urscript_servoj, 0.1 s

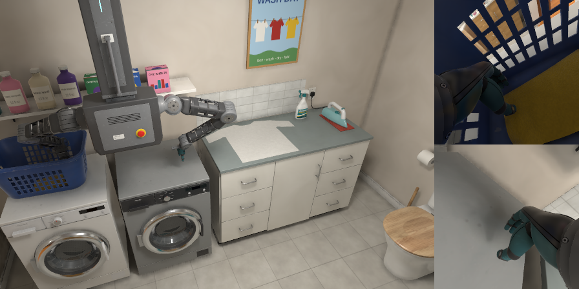R joints -17 77 -49 127 -21 -47 95, 269 -313 947, 1 -1 -100, 100 1 1, 54, tips 15 12 124, 21 81 125, 4 82 125, -13 82 122. L joints 56 55 -100 72 96 -77 -160, 371 438 904, 8 1 -100, 99 10 8, 53, tips 15 -14 124, 21 -81 125, 4 -81 125, -12 -81 122. Torso joints 755. Base. Camera -1373 -22 2166, 78 -26 -56, -33 -95 -1
servoj([-0.3039, 1.3440, -0.8600, 2.2125, -0.3587, -0.8124, 1.6567]) # right
rq_move(110) # right
set_thumb([0.015, 0.012, 0.124]) # right
set_index([0.021, 0.081, 0.125]) # right
set_middle([0.004, 0.082, 0.125]) # right
set_ring([-0.013, 0.082, 0.122]) # right
servoj([0.9748, 0.9669, -1.7511, 1.2538, 1.6689, -1.3502, -2.7844]) # left
rq_move(115) # left
set_thumb([0.015, -0.014, 0.124]) # left
set_index([0.021, -0.081, 0.125]) # left
set_middle([0.004, -0.081, 0.125]) # left
set_ring([-0.012, -0.081, 0.122]) # left
set_torso([0.755])
set_base([0.000, 0.000, 0.0000])

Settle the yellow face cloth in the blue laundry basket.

servoj([-0.3040, 1.3421, -0.8605, 2.2107, -0.3602, -0.8120, 1.6566]) # right
set_thumb([0.015, 0.013, 0.124]) # right
set_index([0.021, 0.082, 0.125]) # right
set_middle([0.004, 0.081, 0.125]) # right
servoj([0.9578, 0.9418, -1.7684, 1.2147, 1.6718, -1.3254, -2.8030]) # left
rq_move(116) # left
set_thumb([0.015, -0.013, 0.124]) # left
set_index([0.021, -0.080, 0.125]) # left
set_base([0.000, 0.000, -0.0001])
